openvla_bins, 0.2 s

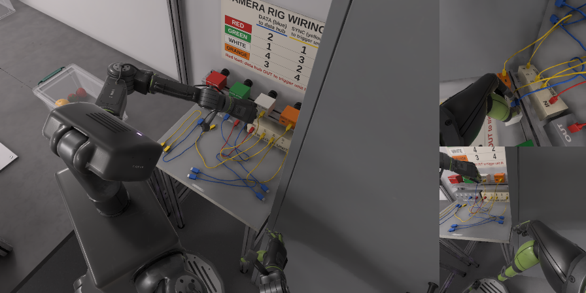R 111 300 953, -43 10 90, 71 -57 41, 96, tips 15 -12 123, 21 106 124, 4 106 125, -13 107 122, -28 104 102. L 126 -119 1203, 43 -10 90, -82 -46 35, 5, tips 16 -29 125, 16 -52 126, 6 -45 63, -10 -43 56, -22 -42 51. Base. Camera 1085, -1 -58 -81

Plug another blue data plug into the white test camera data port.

128 128 128 128 128 128 255 128 128 128 128 128 128 128 128 128 128 128 128 128 128 128 128 126 130 116 122 128 0 128 128 128 128 128 128 128 128 128 128 128 128 128 128 128 128 128 128
